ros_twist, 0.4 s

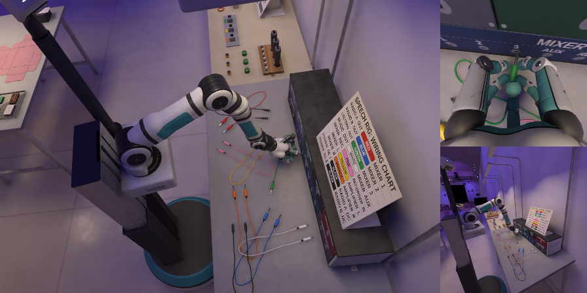R 702 42 898, 66 -5 -75, -64 -56 -52, 22, tips 0 -25 147, 24 -8 147, 4 12 143, 12 -17 93, -17 -4 146. Base. Camera 348 -665 2225, 1 54 -84, 97 -22 -13

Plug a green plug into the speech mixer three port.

twist: {linear: {x: -0.024, y: -0.001, z: 0.001}, angular: {x: 0.00, y: 0.00, z: 0.00}}
gripper: {position: 0.018}
thumb: {thumb_x: 0.000, thumb_y: 0.000, thumb_z: 0.000}
index: {index_x: 0.000, index_y: 0.000, index_z: 0.000}
middle: {middle_x: 0.000, middle_y: 0.000, middle_z: 0.000}
ring: {ring_x: 0.000, ring_y: 0.000, ring_z: 0.000}
little: {little_x: 0.000, little_y: 0.000, little_z: 0.000}
cmd_vel: {linear: {x: 0.000, y: 0.000}, angular: {z: 0.000}}
